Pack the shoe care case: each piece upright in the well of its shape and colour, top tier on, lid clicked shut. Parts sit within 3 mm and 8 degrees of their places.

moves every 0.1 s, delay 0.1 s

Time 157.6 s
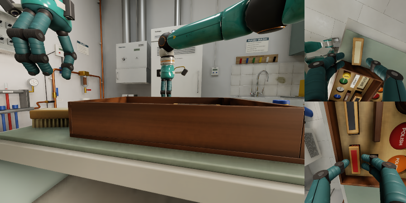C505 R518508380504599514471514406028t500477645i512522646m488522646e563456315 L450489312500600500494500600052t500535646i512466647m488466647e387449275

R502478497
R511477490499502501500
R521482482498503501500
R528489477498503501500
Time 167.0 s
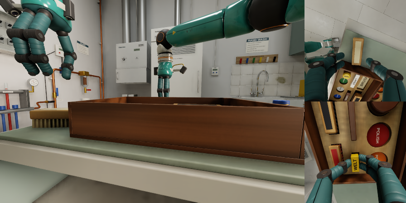C505 R514509370501600502469502405014t500484645i512514647m488515646e565456315 L450489312500600500494500600052t500535646i512466647m488466647e387449275

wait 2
R500500499
R499501498
R499502498
R499502499
R500502500
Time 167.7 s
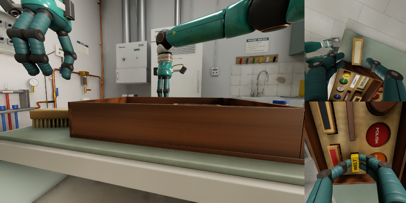C505 R513510369501600502469503405014t500484645i512514647m488515646e565456315 L450489312500600500494500600052t500535646i512466647m488466647e387449275

R500503500
R500503500
R500503500
R500503500
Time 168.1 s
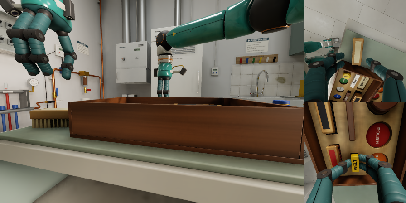C505 R513511369501600502469502405014t500484645i512514647m488515646e566457315 L450489312500600500494500600052t500535646i512466647m488466647e387449275

R501503500
R501502500
R500500500
hold
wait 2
